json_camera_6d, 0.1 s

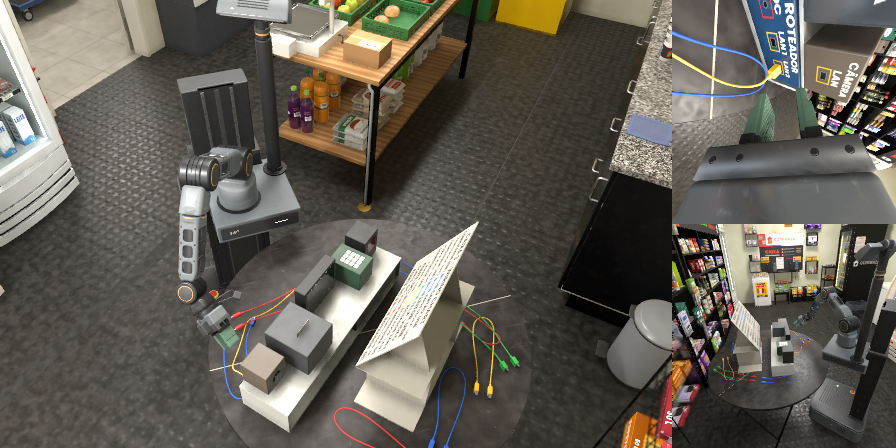R -311 343 1611, 58 81 5, 54 -34 -77, 29. Base. Camera 1535, 1 -70 -72
{"arm": {"position": [-0.311, 0.343, 1.611], "rotation": [0.607, -0.476, 0.637, 0.542, -0.338, -0.769], "gripper": 0.029}, "base": [0.000, 0.000, 0.000]}

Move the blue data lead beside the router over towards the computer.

{"arm": {"position": [-0.316, 0.343, 1.611], "rotation": [0.505, -0.483, 0.715, 0.651, -0.330, -0.683], "gripper": 0.034}, "base": [0.000, 0.000, 0.000]}
